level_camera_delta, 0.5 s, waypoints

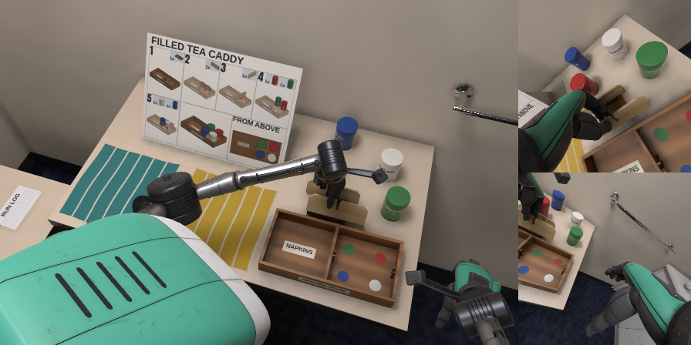R 360 876 317, 0 100 0, 51 0 86, 96, tips 15 -12 123, 21 106 124, 4 106 125, -13 107 122, -28 104 102. L 170 989 597, -9 95 -29, -29 -31 -91, 1, tips 15 -40 125, 24 -56 126, 6 -56 126, -10 -42 57, -22 -41 52. Base. Camera 1072, 0 82 57, 100 0 0

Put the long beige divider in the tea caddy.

R500500500 L502478494519500494499t501491497i499504499m500504498r500500500l500500500
